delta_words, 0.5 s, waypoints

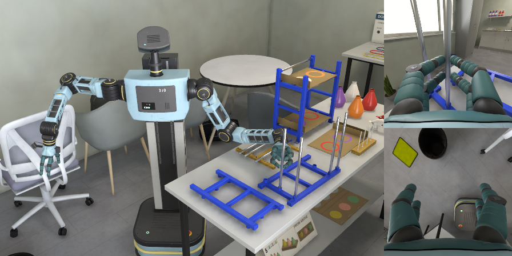R -774 1069 1637, -15 99 -7, 7 8 99, 112, tips 19 -66 131, 19 66 131, -19 66 131, -19 -66 131. L 350 904 1362, -17 1 -99, -99 1 17, 6, tips 19 10 130, 19 -12 130, -19 -12 131, -19 11 131. Base. Camera 1063, -2 47 88, 100 4 0

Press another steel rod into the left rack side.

R right 0t500500500i500500500m500500500r500500500 L left 1 down 11 close 6t500493497i500513494m500514494r500487494
